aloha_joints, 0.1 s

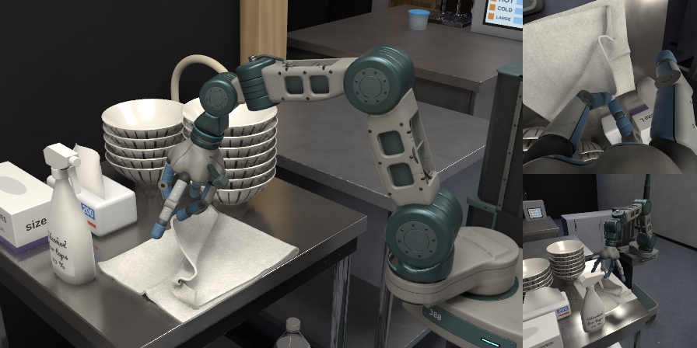R joints 13 58 15 95 -11 50 -1, 412 -469 965, 22 -28 -93, 44 -83 35, 0, tips 0 -9 159, 103 0 153, 0 9 159, -98 0 156. Torso joints 517. Camera 1116 430 1583, -65 -62 -43, -69 72 1
[0.235, 1.019, 0.256, 1.665, -0.192, 0.867, -0.013, 0.00, 0.000, -0.009, 0.159, 0.103, 0.000, 0.153, 0.000, 0.009, 0.159, -0.098, 0.000, 0.156, 0.517]

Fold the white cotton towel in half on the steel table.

[0.240, 0.985, 0.350, 1.623, -0.196, 0.706, 0.020, 0.00, 0.000, 0.022, 0.136, 0.100, 0.000, 0.155, 0.000, -0.035, 0.121, -0.098, 0.000, 0.156, 0.517]
